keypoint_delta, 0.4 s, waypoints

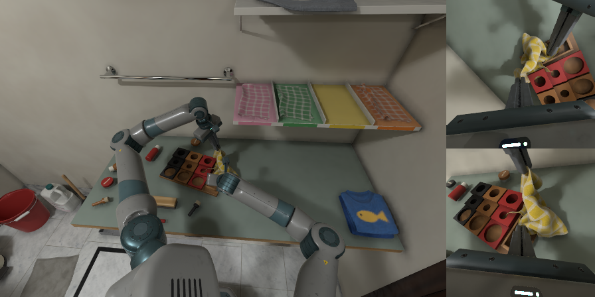R -58 801 601, -26 72 64, 95 31 3, 2. L -49 705 719, 23 96 13, -66 25 -71, 3. Base. Camera 834, -2 71 71, 100 3 0

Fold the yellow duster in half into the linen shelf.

R500521504505509493496506492 L501496499517497504510498497 B500500500
